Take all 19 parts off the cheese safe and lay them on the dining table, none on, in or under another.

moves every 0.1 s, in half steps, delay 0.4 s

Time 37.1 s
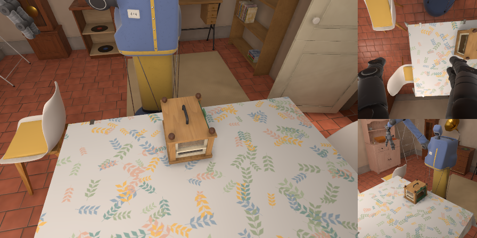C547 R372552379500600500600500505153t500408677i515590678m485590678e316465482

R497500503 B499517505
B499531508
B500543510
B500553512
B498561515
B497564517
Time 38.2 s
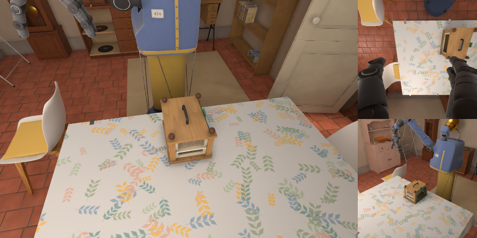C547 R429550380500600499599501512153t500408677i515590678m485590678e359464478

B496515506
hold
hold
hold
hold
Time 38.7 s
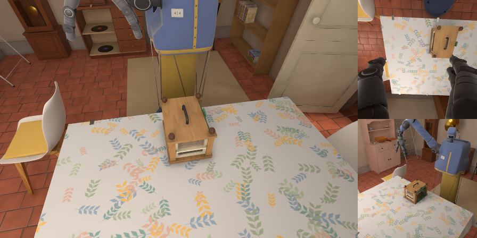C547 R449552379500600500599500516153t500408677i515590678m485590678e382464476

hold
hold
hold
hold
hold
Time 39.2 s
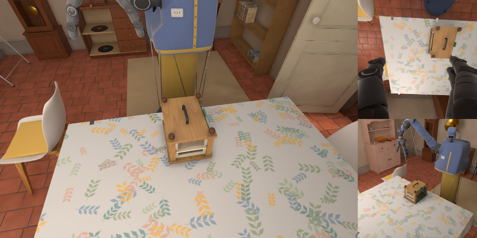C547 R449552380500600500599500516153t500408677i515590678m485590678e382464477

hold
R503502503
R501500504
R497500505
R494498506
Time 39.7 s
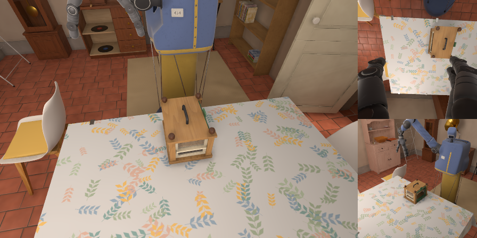C547 R449552380500600500599500516153t500408677i515590678m485590678e382464477

R487498506497502499500
R484498508
R478498509499502498500
R475498508499504498500e512506479
R470498510497504497500e507506483
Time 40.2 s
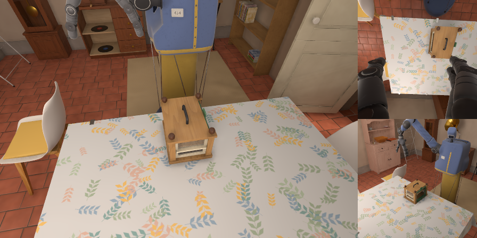C547 R447552380501600499599500515153t500408677i515590678m485590678e381464478

R466498511497504497500e502508487
R462498513497504497500e497512486
R460500513497504497500e496512487
R459500516496504495500e491512491
R455502517498504494500e487514492
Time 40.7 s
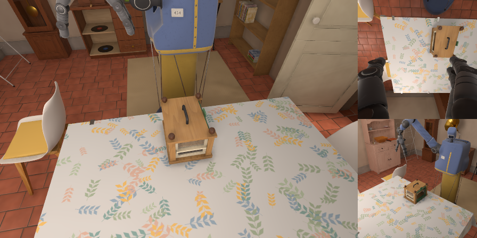C547 R439551382503600497599497513153t500408677i515590678m485590678e374465484

R452504520498504494500e485516492
R452508520498506494500e484518495
R453508522496506493500e480520498
R453510522496504493500e477522499
R451514525497504492500e474524498
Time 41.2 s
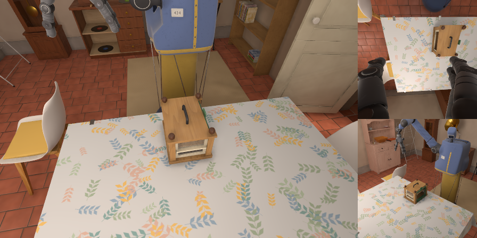C547 R427552385508600494599493509153t500408677i515590678m485590678e363469492

R452518527497504491500e473528501
R454520528496506489500e470530504
R459524528496504489500e471532501
R461526530498504488500e470534499
R466532530498504488500e470540499
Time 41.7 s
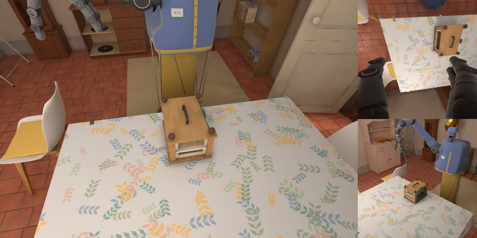C547 R413556390516598490599484505153t500408677i515590678m485590678e349476503

R470534529496502489500e468542500
R477538531496502487500e468546500
R483538531497502484500e470546497
R487540530499500484500e471550495
R492542528497500484500e474550492
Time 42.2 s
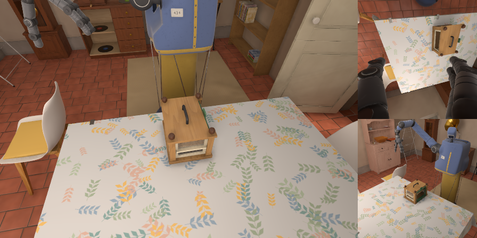C547 R404565397527595486596473503153t500408677i515590678m485590678e334490515

R499544528497500484500e474554492
R503544527497502484500e476554491
R504542526499502484500e479554488
R505538522499504485500e483550487
R506538519499504485500e487546485
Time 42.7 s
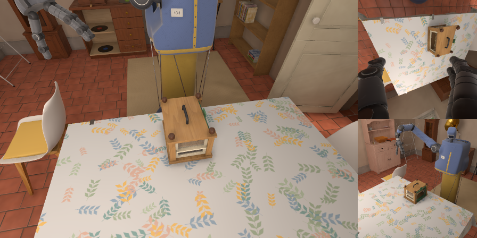C547 R402576403541590484591459503153t500408677i515590678m485590678e321509523

R503534516500506487500e491536486
R501532515501508489500e494526487
R501532510501508491500e497514486
R503528508501510491500e501510483
R501524504502510493500
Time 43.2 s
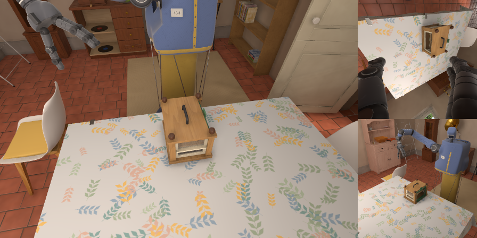C547 R403585406551584482586448501153t500408677i515590678m485590678e313530528

R503524503502510493500
R507532502502510493500e497548459
R509536501504510494500e492580446
R511532501504508494500e496608430
R516530499503508495500e499616427
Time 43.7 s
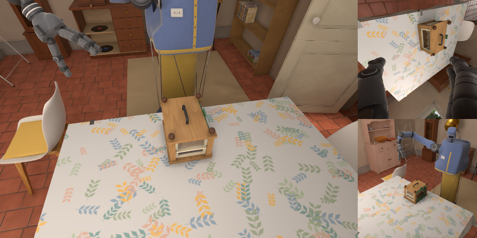C547 R405593405556580479580441492153t500408677i515590678m485590678e310539530

R518526498503508497500e500612424
R524526496503508495500e503624415
R525526492503506495500e506630418
R529524492501504496500e511626412
R528520491501504497500e513618411
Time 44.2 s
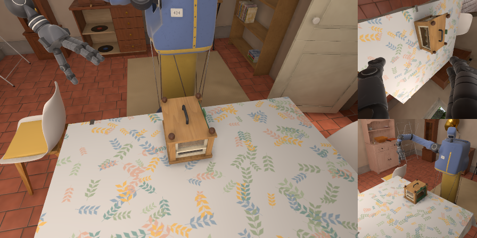C547 R409600402559578477576438483153t500408677i515590678m485590678e309549526

R531516492503504497500
R535512491501504497500
R535514491501504497500
R535512491501502497500e527586415
R535510492501502497500e528576415
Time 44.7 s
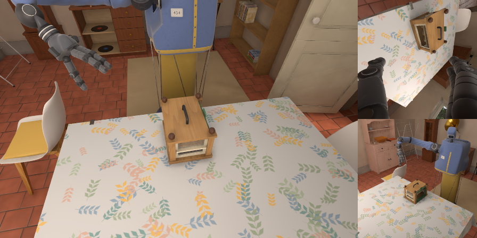C547 R416605399561576477573435479153t500408677i515590678m485590678e310563516

R533506491e530570418
R534508493502502499500e530560420
R534506493e530556427
R532502494e532548424
R530502494e531542429
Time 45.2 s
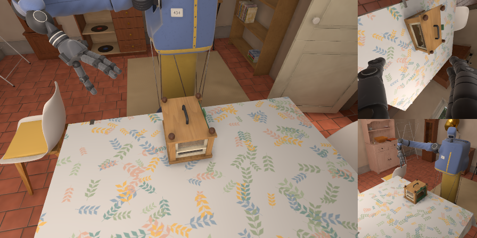C547 R426608395562576478572434476153t500408677i515590678m485590678e313575505

R528502495500500500500e532540430
R527502497e531538435
R524500496500500500500e530536439
R524500496e530532439
R522500497501502502500e529526442
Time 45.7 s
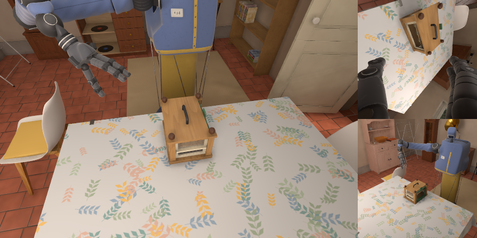C547 R434609392562576479572435475153t500408677i515590678m485590678e316580496

R521500499e528528446
R516498499e526524451
R515500499e525520454
R513498500
R511498501
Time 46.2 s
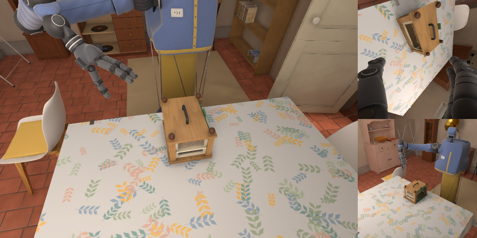C547 R440609391561577479572436474153t500408677i515590678m485590678e320583489

R507500502500498500500
R505500503
hold
hold
hold
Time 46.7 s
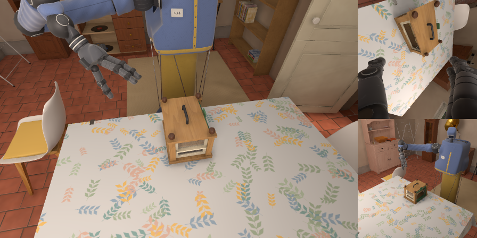C547 R442609390561577479572436475153t500408677i515590678m485590678e321583486

hold
hold
R502498506
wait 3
R506500500t500506500i500494500m500494500e520512464
R513502496498502501500t500512500i500488500m500488500e522510459
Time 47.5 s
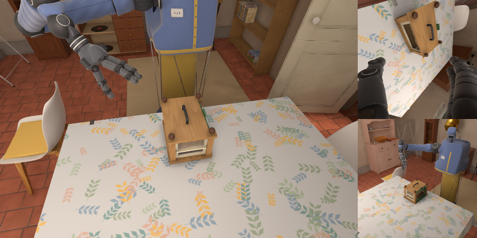C547 R443609391561577479572436475153t500408677i515590678m485590678e321583486

R520500491499502503500t500511500i500489500m500489500e528514451
R524502490501504504500t500509499i500490499m500490499e532512443
R531502485502508506500t500507499i500489499m500489499e537510435
R534504482503510508500t500506500i500489500m500489500e540500430
R538504481504514511500t500506500i500488500m500488500e549492418
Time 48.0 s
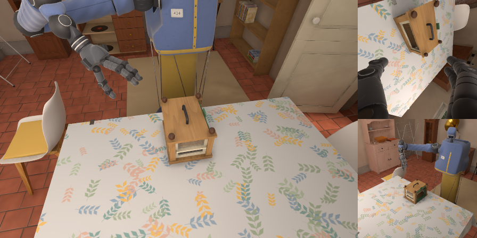C547 R445609389560577479573436475138t500419677i515579679m485579679e322583484

R542506482505518515500t500507500i500488500m500488500e559490406
R544504481506522517500t500508500i500488500m500488500e568484399
R542506482508522516500t500508500i500488500m500488500e568478406
R540504482508522516500t500509500i500488500m500488500e566462413
R537504484507520515500t500509500i500488500m500488500e561448423
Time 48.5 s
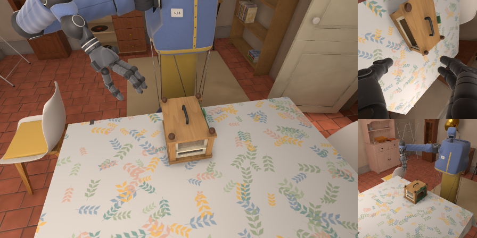C547 R454611384551583476574444464109t500430677i515561678m485561678e330579470

R535504484509520514500t500510500i500488500m500488500e561440429
R538504481509520514500t500510500i500488500m500488500e569430429
R540508480509520516500t500510500i500488500m500488500e573428429
R542508480511522515500t500512500i500490500m500490500e583426428
R542508480513524515500t500512500i500495500m500495500e590428430
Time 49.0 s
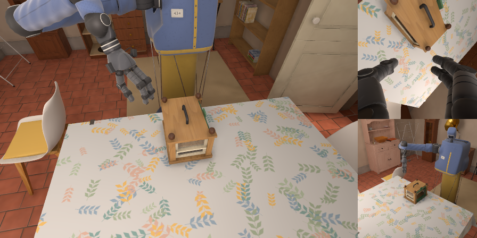C547 R463613378535590475572457446077t500443677i515543678m485543678e342566453

R542508480513522515500t500512500i500497500m500497500e594436433
R542510480513522513500i500499500m500499500e597438438
R542510480513522513500t500505499i500494499m500494499e602442441
R542512480515522512500t500502500i500499500m500499500e609452441
R541514478515524512500t500505499i500497499m500497499e609464442
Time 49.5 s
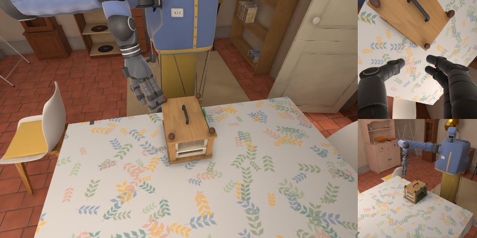C547 R473616372518596480564473428047t500461677i515531678m485531678e360544438

R539516478514522510500t500514497i500492498m500492498e609466449
R540518480513520508500t500500501i500501500m500501500e609468453
R535520484511518507500t500498501i500504501m500504501e602476459
R531522485508514506500e594482465
R525524487506510504500e581488471
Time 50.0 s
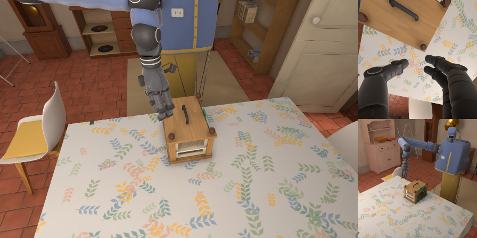C547 R484620365504600493548492413028t500474675i515524677m485524677e382529428

R518522492e565498474
R512522498502502499500e552506478
R506518500e542508482
R503516501e539508483
R503514503e537506484
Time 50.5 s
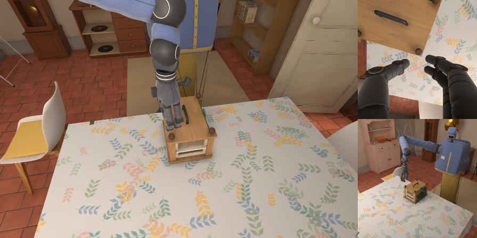C547 R490626361499600499540500408038t500469676i515529678m485529678e398520424

R504514505e537506484
R501512504e539506483
R501510504e537508484
hold
hold
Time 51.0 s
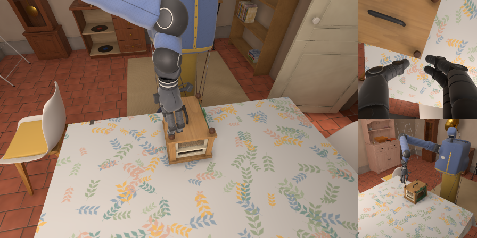C547 R491630361500600500539500408038t500469676i515529678m485529678e400517424

R502522506
R502546506
R500564506
R501564504t500504500i500496500m500496500e534552470
R502558506t500512500i500489500m500489500e535546472
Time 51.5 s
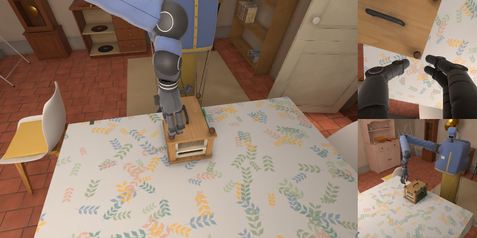C547 R491634361500600500539500408038t500469676i515529678m485529678e401516424

R502544506i500488500m500488500
R502524506i500493500m500493500
R501508504t500506497i500496498m500496498
Rt500516493i500488495m500491496
Rt500525487i500480491m500483492
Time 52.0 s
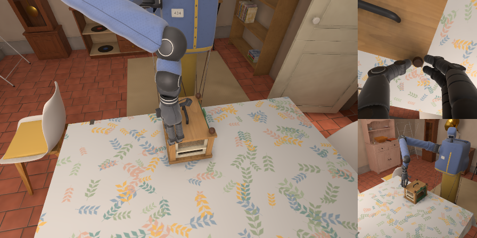C547 R491648361500600500539500408020t500478677i515521678m485521678e401524421

R501506502500494500500i500480492
R501502502500460500500t500525488i500479492m500484493
R502496499500422500500t500524489i500480493m500484494e542494488
R502496499500402500500
R502496499498396501500e549484490
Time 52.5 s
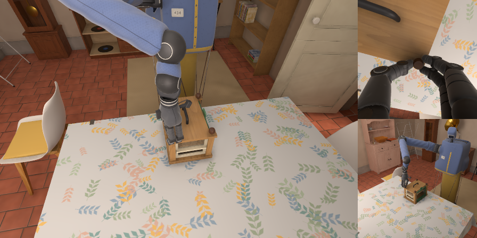C547 R491648361500600500544500410014t500481675i515519676m485516676e401525421

R502496499498396501500
R502496499500398500500e553486489
R502496499500398500500
R503496501501398502500
R503496501501398502500e559486489
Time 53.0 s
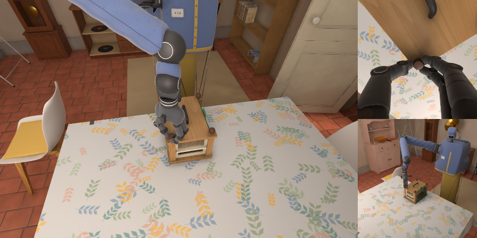C547 R491648361500600500595500469014t500481675i515518677m485515676e405517422

R504496501500398500500
R505496503500396500500e560486490
R503496503500394500500
R503496503498392501500e565486491
R503496503498396501500
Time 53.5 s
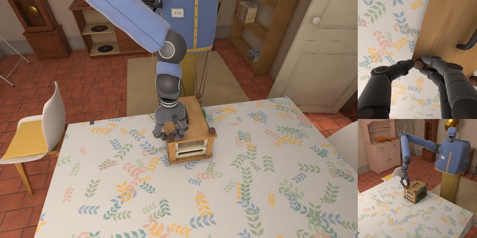C547 R491648360500600500581500559013t500481675i515518677m485516676e411508424

R503496503500394500500e565490491
R501496504500396500500
R502496506500398500500
R502496506500400500500e548506486
R499496504500402500500e536518482
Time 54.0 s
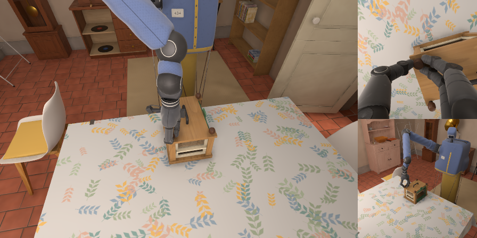C547 R492648360500600500497500600013t500481675i515518677m485516676e420498427

R499496504499404498500e527526478
R499496504499404498500e523528480
R499496504500404500500e522530478
R497496505500402500500e522530478
R497496505500402500500e520530478
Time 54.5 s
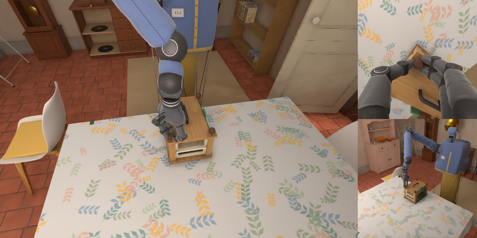C547 R492648361500600500419500558013t500481675i515518677m485516676e425493429

R497496503500402500500e520530478
R497496503500402500500e522530478
R497496503499404498500e522530478
R499496503500410500500t500516493i500487495m500490496e518534477
R498496501500430500500t500504499i500497499m500498499e505548471
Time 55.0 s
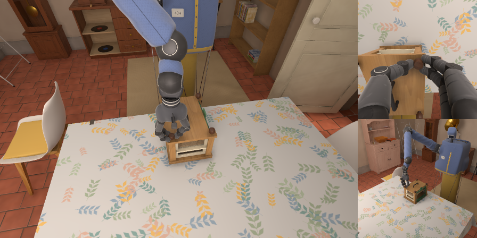C547 R492648362499600500404499473013t500481675i515518677m485515676e424493429

R498496501502456499500t500499500i500501500m500501500e497554467
R499496503502478499500t500498500i500502500m500502500
Rt500498499i500503500m500503500
Rt500497499i500505500m500507500
R503500503t500496500i500506500m500507501
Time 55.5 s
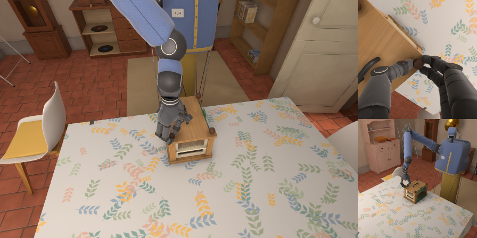C547 R491648362500600500445500417018t500478676i515519677m485517677e420496428

Rt500495501m500506501
Rt500498501i500502501m500504501
R501502502
hold
R503502503
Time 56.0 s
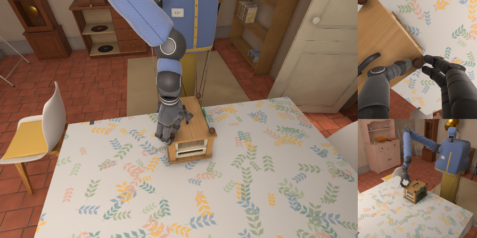C547 R491647362500600500446500416029t500473676i515526677m485524677e420496428

R503500503
Rt500499500
R501500502498502501500
R501500504498532501500e504554469
R503500503500572500500
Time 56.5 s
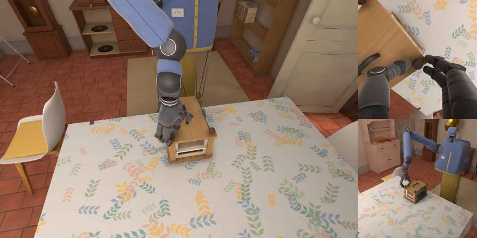C547 R491648362500600500446500416031t500472676i515526678m485526678e420497428

R501502502500598500500
R503502501500604500500
R503500503500608500500
R503500501499604503500
R503500501501602502500e516554472
R504500501500600500500
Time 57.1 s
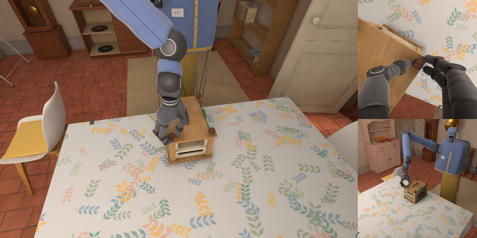C547 R492648361500600500410500456032t500472676i515526678m485526678e412506425

R503500501498600501500
R500500500498602501500
R500500500500604500500e516554473
R501500502501602502500
R501500504501602502500
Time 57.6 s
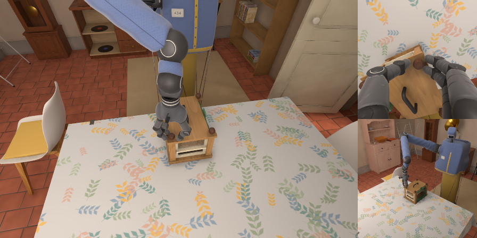C547 R492648361500600500412500547032t500472676i515526678m485526678e407515423

R501502504500602500500e517554475
R499502503500602500500
R499500503498602501500
R499500503498602501500e522546478
R499500504501600502500
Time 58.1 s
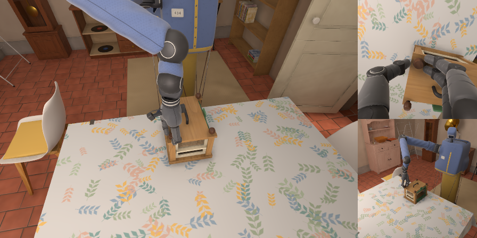C547 R492647360500600500485500599032t500472676i515526678m485526678e403524421

R501498504500602500500
R501502504500602500500e523546480
R499500504500600500500
R502500506500598500500
R502500506501596502500e525538481
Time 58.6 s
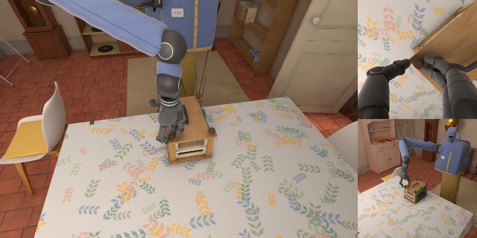C547 R491647360500600500571500571032t500472676i515526678m485526678e399531419

R502500506501596502500
R502500506498598501500e526534483
R502500506498598501500
R504498505500596500500
R504500505500594500500e530524484
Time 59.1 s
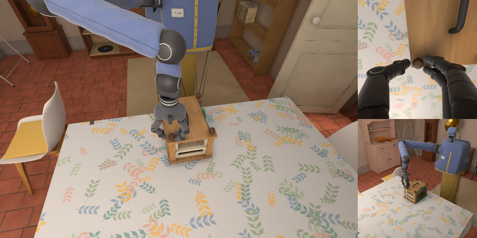C547 R491647361500600500598500479032t500472676i515526678m485526678e398537418

R504502505500592500500e531514485
R504498505500580500500t500508500i500491500m500492500e532506487
R503498503500560500500t500512500i500489500m500489500e537488490
R503498503498536501500t500502500i500499500m500499500e539484489
Rt500506497i500495497m500496498
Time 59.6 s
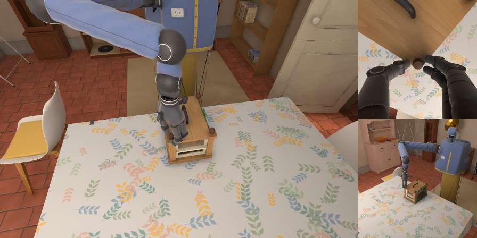C547 R491647361500600500553500415032t500472676i515526678m485526678e397541418

R503500501500504500500t500516492i500488494m500489495
R501502502t500526488i500480492m500481492
Rt500526488m500482493
R501498502500478500500t500526488m500482493e532506487
R501498502500440500500i500483493
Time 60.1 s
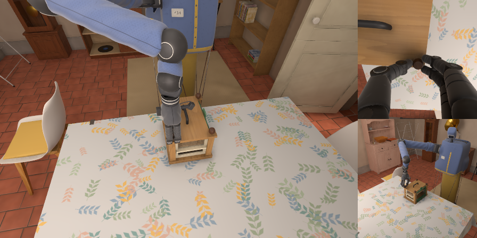C547 R491647362500600500517500401017t500479676i515517676m485518677e398536419

R501498502500412500500
R500496500500400500500e537490490
R500498500500396500500
R502496499500396500500e540488489
R502496499500394500500
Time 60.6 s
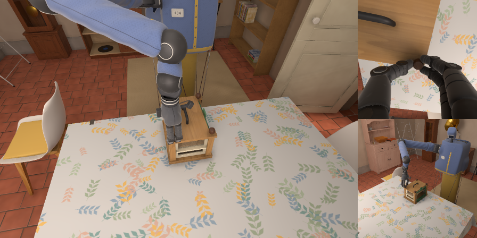C547 R491647362500600500550500414014t500480675i515516676m485517676e398534419

R502498499500396500500e544490487
R502496499500396500500
R502496499501396502500e547488489
R502498499501398502500
R504496499500398500500e549488488
